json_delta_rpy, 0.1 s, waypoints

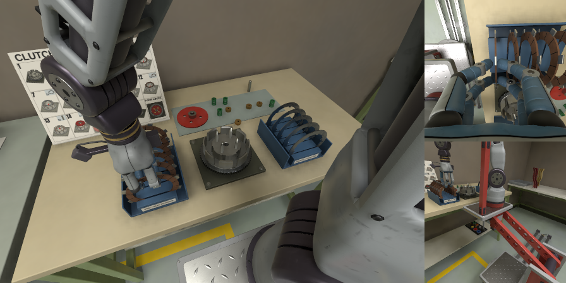R 538 235 998, 0 0 -100, 100 0 0, 6, tips 18 -11 147, 18 11 146, -18 11 147, -18 -11 147. Base. Head -19 49. Camera 287 165 1373, 62 -21 -76, -32 -95 0

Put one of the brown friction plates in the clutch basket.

{"arm": {"position": {"x": 0.0, "y": 0.0, "z": 0.6}, "rotation": {"roll": 0.1, "pitch": -0.2, "yaw": 0.8}, "grip": 0.00, "thumb": {"thumb_x": 0.0, "thumb_y": 6.0, "thumb_z": 0.0}, "index": {"index_x": 0.0, "index_y": -5.0, "index_z": 0.0}, "middle": {"middle_x": 0.0, "middle_y": -4.5, "middle_z": 0.0}, "ring": {"ring_x": 0.0, "ring_y": 5.0, "ring_z": 0.0}}, "base": {"forward": 0.0, "left": -0.3, "turn_left": 0.0}, "head": {"pan": -0.3, "tilt": 0.0}}
